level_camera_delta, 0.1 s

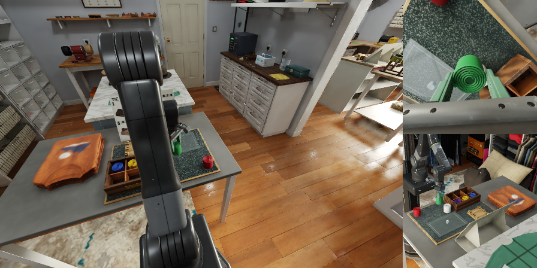R -137 571 581, 0 100 0, -44 0 -90, 54. Base. Camera 728, 0 65 76, 100 0 0

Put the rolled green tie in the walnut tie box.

R471500477500500500490 B500500500
